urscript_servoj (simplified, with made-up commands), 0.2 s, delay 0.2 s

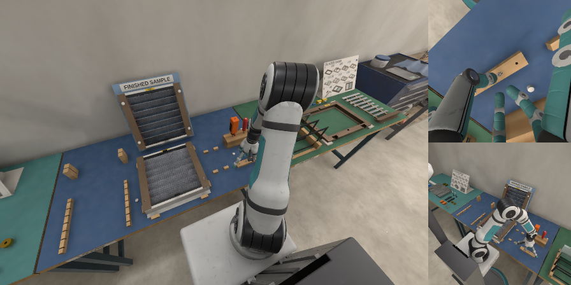R joints 34 29 121 0 30 -33, 427 -242 75, 0 0 -100, 100 0 0, 24, tips 0 -20 147, 113 -37 129, 11 16 146, -12 16 147, -113 -37 129. Torso joints 753. Base. Camera 13 154 846, 59 -26 -77, -40 -92 0
servoj([0.5852, 0.5088, 2.1167, 0.0020, 0.5178, -0.5823])
rq_move(217)
set_thumb([0.000, -0.020, 0.147])
set_index([0.113, -0.037, 0.129])
set_middle([0.011, 0.016, 0.146])
set_ring([-0.012, 0.016, 0.147])
set_little([-0.113, -0.037, 0.129])
set_torso([0.753])
set_base([0.000, 0.000, 0.0000])

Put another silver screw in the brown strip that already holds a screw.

servoj([0.5819, 0.5418, 2.1128, 0.0023, 0.4887, -0.5789])
rq_move(216)
